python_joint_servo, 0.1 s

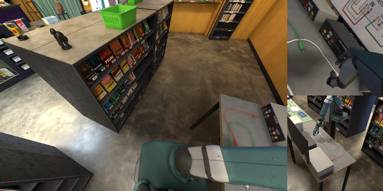R joints 95 31 119 -6 -3, 31 -522 57, -3 3 -100, -4 -100 -3, 15, tips 18 26 107, 17 68 108, 6 44 74. Torso joints 665. Base. Head 6 52. Camera 15 180 750, 61 6 -79, 10 -100 0
arm.servo_j([1.651, 0.547, 2.077, -0.098, -0.057])
arm.gripper.move(0.015)
arm.move_thumb(0.018, 0.026, 0.107)
arm.move_index(0.017, 0.068, 0.108)
arm.move_middle(0.006, 0.044, 0.074)
torso.move(0.665)
base.move(0.000, 0.000, 0.000)
head.move(0.099, 0.907)

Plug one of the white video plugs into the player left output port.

arm.servo_j([1.671, 0.552, 2.085, -0.141, -0.079])
arm.gripper.move(0.014)
arm.move_thumb(0.017, 0.025, 0.107)
base.move(0.000, 0.000, -0.001)
